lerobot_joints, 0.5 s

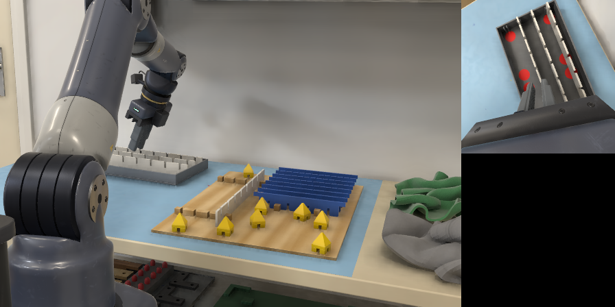R joints -10 49 57 25 67 -79, 636 195 873, 7 41 -91, 99 -16 0, 16. Torso joints 382. Base. Camera -534 -448 1171, 92 31 -23, 33 -94 2
{"j1.pos": -10.3, "j2.pos": 48.9, "j3.pos": 57.2, "j4.pos": 25.4, "j5.pos": 67.1, "j6.pos": -78.9, "grip.pos": 15, "t1.pos": 382.0, "forward.pos": 0.0, "left.pos": 0.0, "turn_left.pos": 0.0}

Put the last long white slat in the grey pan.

{"j1.pos": -5.5, "j2.pos": 40.6, "j3.pos": 71.5, "j4.pos": 25.5, "j5.pos": 57.5, "j6.pos": -71.6, "grip.pos": 15, "t1.pos": 382.0, "forward.pos": -0.1, "left.pos": 0.1, "turn_left.pos": 0.0}
